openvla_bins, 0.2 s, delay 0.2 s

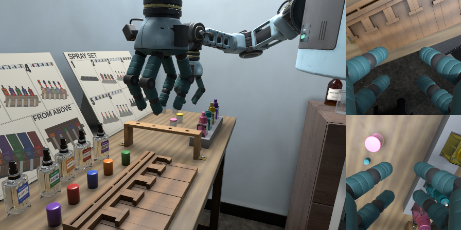R 55 -56 892, -3 96 26, 100 3 2, 22, tips 19 -19 131, 19 19 131, -19 19 131, -19 -19 131. L -22 -22 433, -4 96 27, 67 -17 72, 32, tips 19 24 131, 19 -24 131, -19 -24 131, -19 24 131. Base. Camera 301, 4 -96 -27

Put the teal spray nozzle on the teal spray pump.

119 130 124 130 55 106 50 128 128 128 128 128 128 128 128 128 128 128 128 128 128 128 128 128 128 73 128 128 128 128 128 128 128 128 128 128 128 128 128 128 128
